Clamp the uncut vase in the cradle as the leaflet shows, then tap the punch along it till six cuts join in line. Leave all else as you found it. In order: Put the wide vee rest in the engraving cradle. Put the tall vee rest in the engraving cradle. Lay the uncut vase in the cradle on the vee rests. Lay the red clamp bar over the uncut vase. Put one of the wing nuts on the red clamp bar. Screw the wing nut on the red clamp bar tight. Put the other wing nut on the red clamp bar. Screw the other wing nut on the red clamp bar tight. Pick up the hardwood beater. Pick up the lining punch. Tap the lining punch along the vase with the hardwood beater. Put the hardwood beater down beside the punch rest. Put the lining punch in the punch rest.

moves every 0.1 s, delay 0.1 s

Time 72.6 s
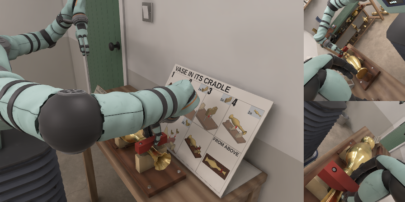C526 R505601393494600502444495582020t512523604i517554605m503555604e470542320 L426552490503600503453498588055t513495605i518428605m503427605e367550538

R499505500t501513496i500491497
R499503500t501514496i500490497m500496499
R498501500t501515496
Rm500495499
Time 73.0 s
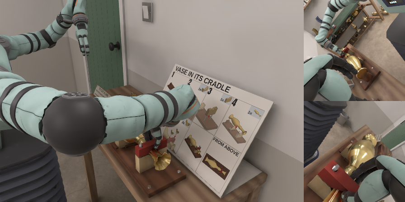C526 R505604393493600501444496583020t513523604i518555605m504556604e471543320 L426552490503600503453498588055t513495605i518428605m503427605e367551538

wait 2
Rt500508498i500495499m500498499
Rt500500499i500500501m500500499
Rt500499500i500501500m500501500
R499499500t500499500i500502500m500502500
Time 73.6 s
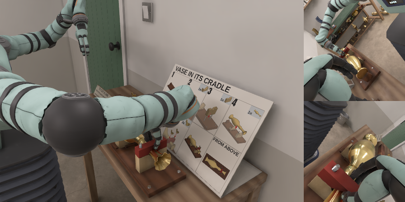C526 R505604393493600501444496583021t513522604i518555606m504556605e471543320 L426552490503600503453498588055t513495605i518428605m503427605e367550538

Rt500498500i500502499m500503500
Rt500498500i500503500m500503500
Rt500491500i500510500m500509500
Rt500489500
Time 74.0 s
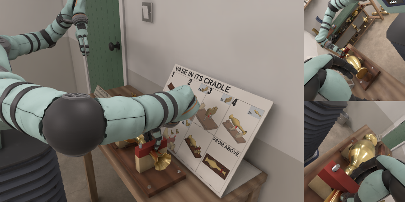C526 R505605393493600501444496583025t512520604i518557605m504558604e471543320 L426552490503600503453498588055t513495605i518428605m503427605e367551538

Ri500508500m500506501
Rt500495500i500506500
Rt500494501i500507500
Ri500508500m500502500
Rt501493501i500509500
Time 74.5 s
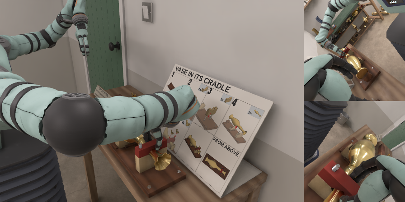C526 R505605393493600501444496583036t512515604i518562605m504565605e471543320 L426552490503600503453498588055t513495605i518428605m503427605e367550538

Rt501493500i500509500
Ri500509500
Rt502495500
R498497500
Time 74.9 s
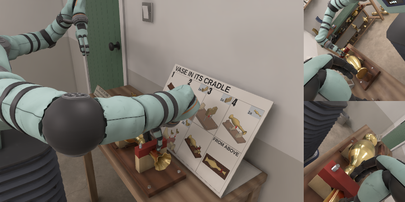C526 R505604393494600501444496583043t512511604i518565605m504567605e471543320 L426552490503600503453498588055t513495605i518428605m503427605e367551538

R498493500i500509500
R498483501t502498500
R498470501t500506500i500497501m500498500
R498466500t500518498i500486499m500495499
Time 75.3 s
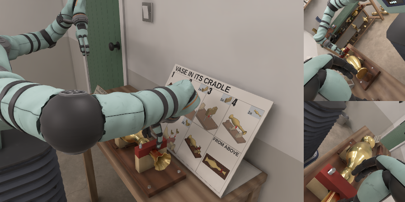C526 R505599393493600501444496583050t514508605i518573605m504567605e470542320 L427552490502600503453498588055t513495605i518428605m503427605e367551538

R499472499t499502500i500497500m500499500
R499482499t499503500i500498500
R499491500t499494501i500503501m500503501
Rt500497500
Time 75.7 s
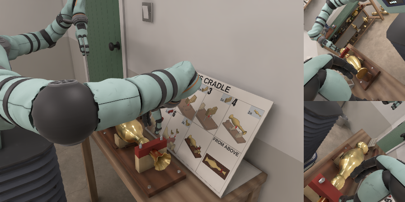C526 R505589393494600501444496583038t513515604i518566605m504565605e469538319 L426552490503600503453498588055t513495605i518428605m503427605e367550538

Rm500501500
R499499500
R497499503500502500500t500505500i500495500m500495500
R495498507500505500500i500494500
R490496515500511500500m500495500
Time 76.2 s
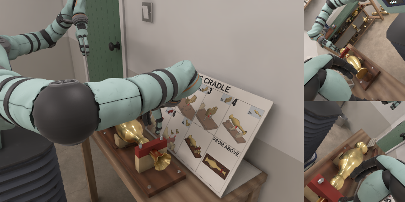C526 R505589393493600501445496584040t513513604i518566606m504566605e469538319 L426552490503600503453498588055t513495605i518428605m503427605e367550538

R483494525500518499500t500503499i500496499m500499499
R478494534499525499500t501512498i500492498m500496499
R475493541499530499500t500502500i500498500m500499500
R474493544500532499500t500507499i500495499m500497500
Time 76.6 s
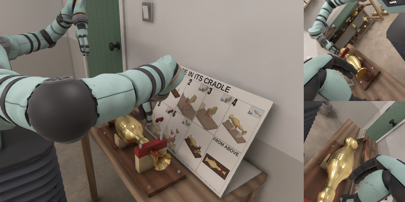C526 R499588402494600501469497595028t513520604i517558605m504561605e468536318 L426552490502600503453498588055t513495605i518428605m503427605e367550538

R474493543501532499500t499495501i500504501m500500501e511498515
R476495544501531498500e518501525
R481497547501531498500e525506539
R489501549501531499500e528510550
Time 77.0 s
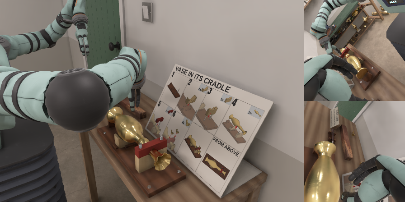C526 R489586419497600502517499599026t513521604i518558605m504560605e473535325 L426552490503600503453498588055t513495605i518428605m503427605e367550538

R497506551501531498500
R503510552501530498500
R507512552501530498500
R509513552501529497500
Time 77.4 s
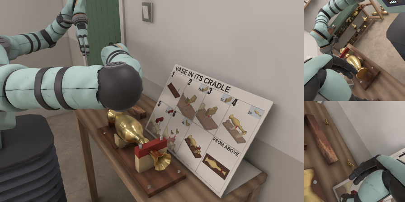C526 R487589439499600503559499580029t512519604i518560605m504560606e485540350 L427552490502600503453498588055t513495605i518428605m503427605e368550538

R509514552500528497500
R513515548500526498500
R519518541501522498500
R527521531501516498500
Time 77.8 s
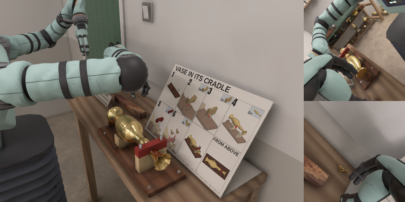C526 R490596460501600502587498549029t512519604i518560605m504560606e485544381 L426552490503600503453498588055t513495605i518428605m503427605e367550538

R536522521501510498500
R539523513501506498500
R537522509
R530518506500502499500
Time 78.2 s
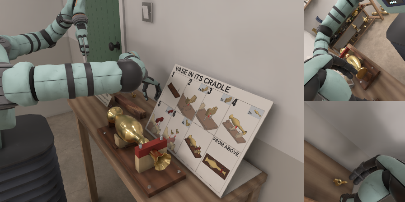C526 R504606471503600502594497533029t512519604i518560605m504560606e482551393 L426552490503600503453498588055t513495605i518428605m503427605e367550538

R520511503
R511505501
R504501500501500499500
hold
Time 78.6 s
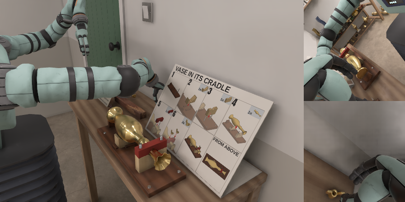C526 R514612473503600501595497531029t512519604i518560605m504560606e480556397 L426552490503600503453498588055t513495605i518428605m503427605e367550538

hold
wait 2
R500498498
hold
hold
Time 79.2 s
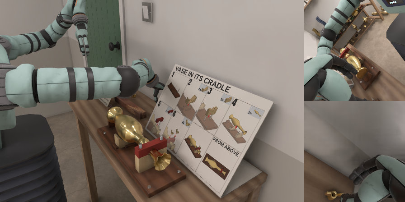C526 R514612474504600502595496531029t512519604i518560605m504560606e480556397 L426552490503600503453499588055t513495605i518428605m503427605e367550538

hold
R500503498500499500500
R500509498500497500500
R500516498500495500500
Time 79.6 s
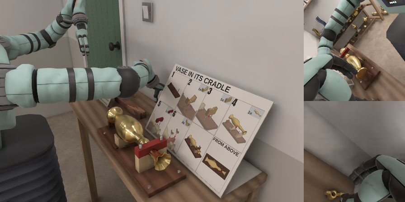C526 R514614473504600502595496532029t512519604i518560605m504560606e480556397 L426552490503600503453498588055t513495605i518428605m503427605e367550538

R501521497500494500500
R501521498500495500500
R500518498e497509503
R499512498501499499500e497505503
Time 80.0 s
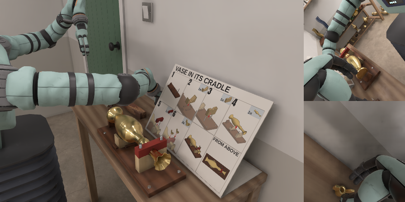C526 R515623473503600501592496539029t512519604i518560605m504560606e479562396 L426552490503600503453498588055t513495605i518428605m503427605e367550538

R498507498e498504502
R498502498500500500500e498503503
R499500499
hold
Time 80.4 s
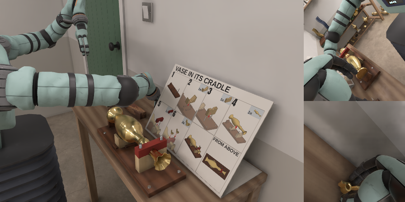C526 R515626473504600502592496540029t512519604i518560605m504560606e479563396 L426552490503600503453498588055t513495605i518428605m503427605e367550538

hold
Rt500504500i500497500m500497500
Rt500506500i500494500m500494500
hold
Rt500505500i500494500m500494500
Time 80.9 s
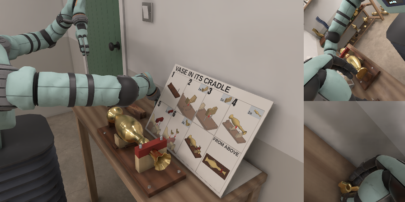C526 R515627473504600502592496540024t512521605i518558606m504558606e479563397 L426552490503600503453498588055t513495605i518428605m503427605e367550538

Rt500504500i500494500m500494500
Rt500504500i500494500m500494500
Rt500505500i500494500m500494500
Rt500502499i500498499m500499499
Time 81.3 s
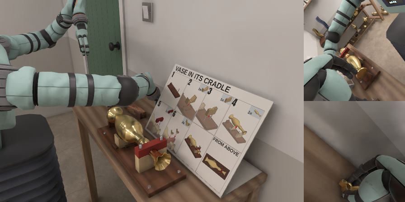C526 R515627473504600502592496540013t512526605i518551606m504551606e479563397 L426552490503600503453498588055t513495605i518428605m503427605e367550538

Rt501507498i500496498m500499498
Rt501511496i500494497m500498498
Rt501512496i500493497m500497498
R499497499m500496499
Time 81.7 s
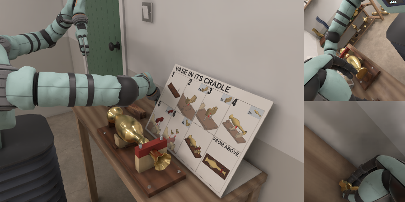C526 R515627473504600502592496540011t513526604i518550605m504550605e479563397 L426552490503600503453498588055t513495605i518428605m503427605e367550538

R499495499
R499489498
R498482498m500496498
R493475497
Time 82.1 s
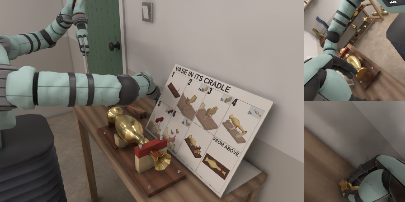C526 R515625473504600502592496540011t513527604i518550605m503550606e479562396 L426552490503600503453499588055t513495605i518428605m503427605e367550538

R486469496
R475467495
R465467493
R460468488500498500500e505478491
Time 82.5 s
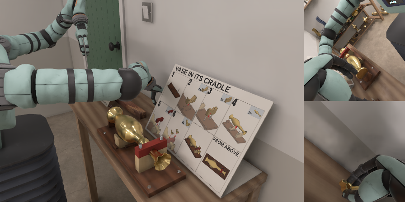C526 R509613472504600502592495540011t513527604i518550605m503550605e482555393 L426552490503600503453499588055t513495605i518428605m503427605e367550538

R461470483499494501500
R469473473499488501500
R480475464499482501500
R490478455499475501500
